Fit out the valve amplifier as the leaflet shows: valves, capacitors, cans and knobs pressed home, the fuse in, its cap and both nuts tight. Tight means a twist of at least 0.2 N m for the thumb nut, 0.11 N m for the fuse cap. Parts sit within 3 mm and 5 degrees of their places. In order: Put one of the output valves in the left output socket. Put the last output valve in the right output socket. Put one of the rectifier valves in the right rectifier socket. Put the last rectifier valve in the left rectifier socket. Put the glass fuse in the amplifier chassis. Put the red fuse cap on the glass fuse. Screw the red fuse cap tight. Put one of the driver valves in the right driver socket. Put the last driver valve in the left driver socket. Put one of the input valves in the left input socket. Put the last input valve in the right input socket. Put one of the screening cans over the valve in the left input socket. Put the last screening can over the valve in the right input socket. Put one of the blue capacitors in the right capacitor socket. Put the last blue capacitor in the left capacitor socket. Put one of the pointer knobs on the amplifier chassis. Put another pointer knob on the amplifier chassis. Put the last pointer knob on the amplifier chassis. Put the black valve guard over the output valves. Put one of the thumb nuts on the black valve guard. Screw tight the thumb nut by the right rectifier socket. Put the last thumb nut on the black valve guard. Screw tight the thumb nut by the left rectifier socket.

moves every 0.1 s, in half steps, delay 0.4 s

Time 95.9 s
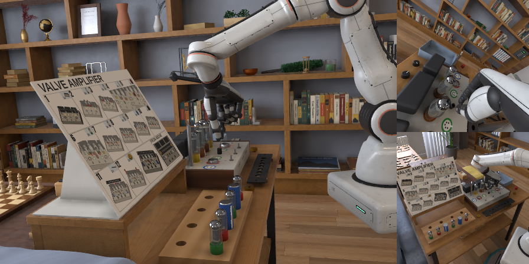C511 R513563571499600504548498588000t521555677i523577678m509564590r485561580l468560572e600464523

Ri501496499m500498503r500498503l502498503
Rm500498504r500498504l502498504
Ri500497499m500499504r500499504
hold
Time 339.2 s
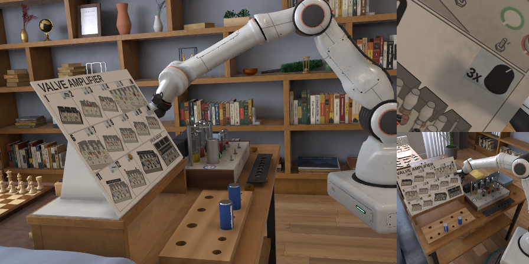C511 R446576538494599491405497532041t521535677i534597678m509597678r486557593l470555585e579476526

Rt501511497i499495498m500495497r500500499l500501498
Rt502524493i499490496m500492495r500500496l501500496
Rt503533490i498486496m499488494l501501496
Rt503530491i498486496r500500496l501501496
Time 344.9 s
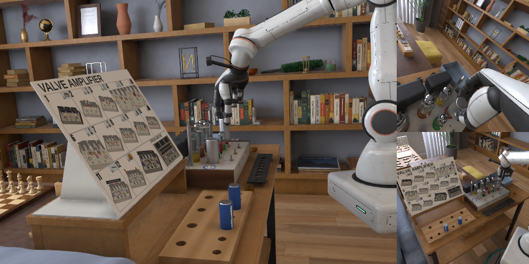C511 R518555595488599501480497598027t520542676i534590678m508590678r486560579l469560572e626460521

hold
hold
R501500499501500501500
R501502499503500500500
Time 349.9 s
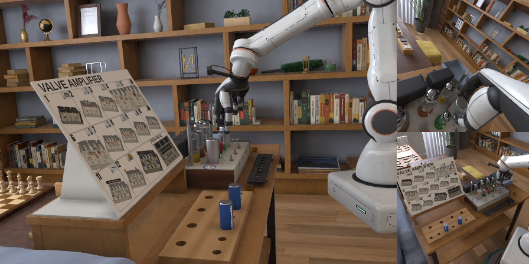C511 R518561595487599502480495598042t521535676i534597678m508598678r486557588l469556580e624460522

Rl500499502
R503488500
R504468498l501499501
R512448490
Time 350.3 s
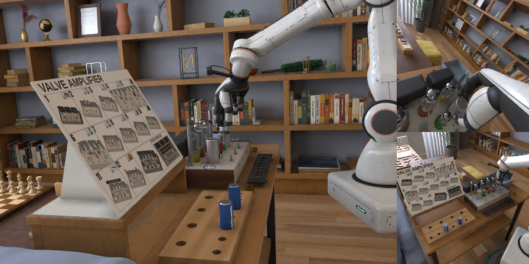C511 R518561595488599502480495598041t521535677i534597678m509598678r486557592l470557583e624460522

R527436476500498497500
R543440458t500501500i500499500m500499500
R555454442498500496500
R558468431498500493500m500499500
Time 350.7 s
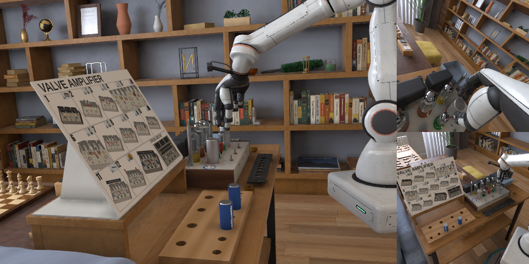C511 R518556595487599502480495598041t521535677i534597678m509598678r486557594l470555585e626460521

R550476421498500493500
R533484414497500494500
R511496407
R493504404
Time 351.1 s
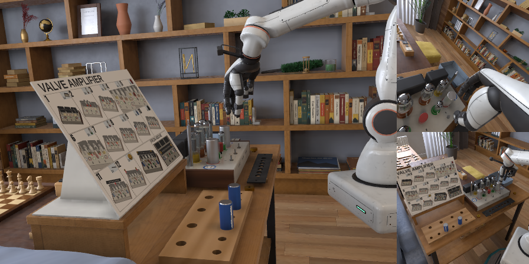C511 R528545585489599503480495598040t521536677i534597678m509597678r486557594l470555585e639460515

R483508400
R478512402
R477514403
R477512403
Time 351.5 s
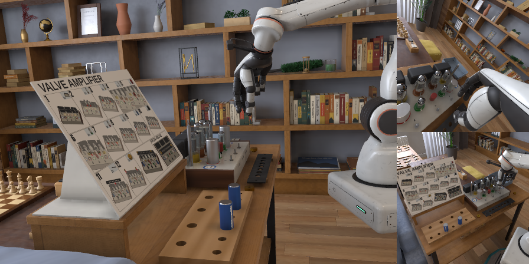C511 R534542565491600503480495598039t521536677i534597678m509597678r486557594l470555585e651462515

R477510403
R480510403
R481510405
R480510403
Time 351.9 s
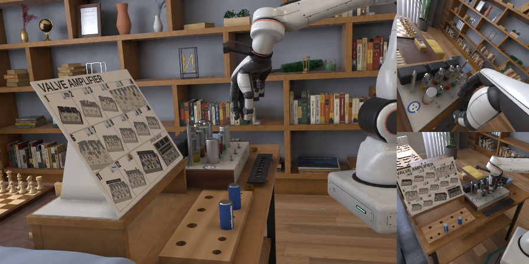C511 R529544544491600503480495598039t521536677i534597678m509597678r486557594l470555585e648462521

R479512405
R477512403
R477510403
R477510403
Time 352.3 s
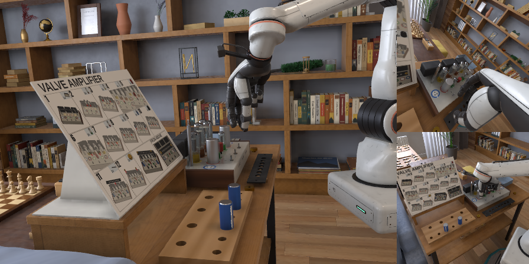C511 R525546523492600503480495598039t521536677i534597678m509597678r486557594l470555585e638460522

R477512403
R477512403
R477510403
R477514403
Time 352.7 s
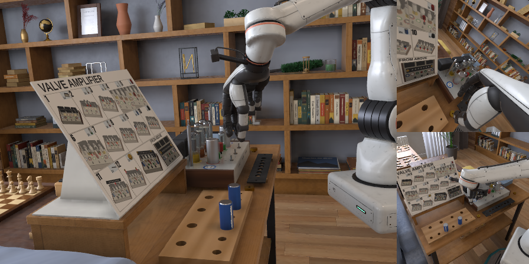C511 R520548501492600503480495598039t521536677i534597678m509597678r486557594l470555585e626460518

R479520408
R479530410
R480540415
R482548424
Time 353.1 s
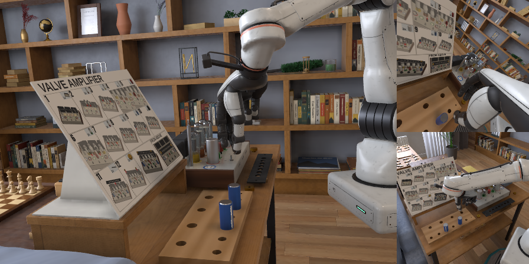C511 R515550480492600503480496598039t521536677i534597678m509597678r486557594l470555585e613462508

R484550437
R488542454
R491532468
R495518479
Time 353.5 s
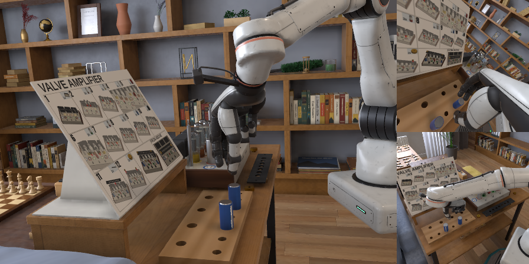C511 R510556463492600503480496598039t521536677i534597678m509597678r486557594l470555585e602467496

R500508492
hold
hold
hold
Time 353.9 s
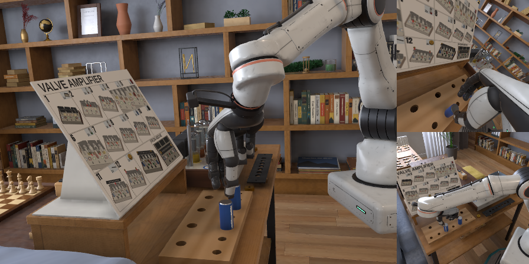C511 R507566451492600502480496598039t521536677i534597678m509597678r486557594l470555585e596473487

hold
hold
R502496504
hold
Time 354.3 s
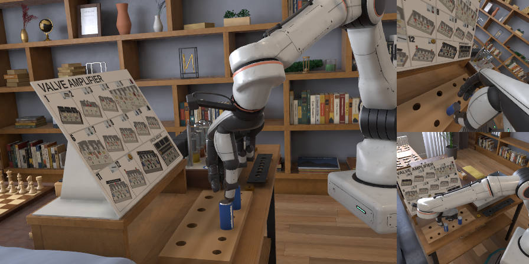C511 R507567450492600502479497598039t521536677i534597678m509597678r486557594l470555585e595473486

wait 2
R501504501
R501512501
R501520501
R501524501
R501526501
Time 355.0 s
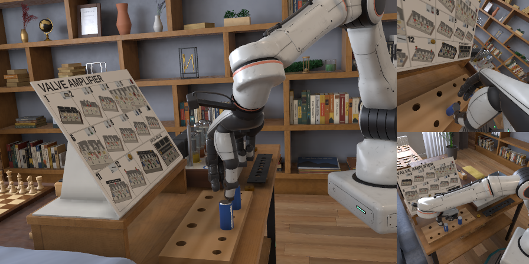C511 R507567450492600502479497598039t521536677i534597678m509597678r486557594l470555585e595473487

R501524501
R503516503
R501510501
hold
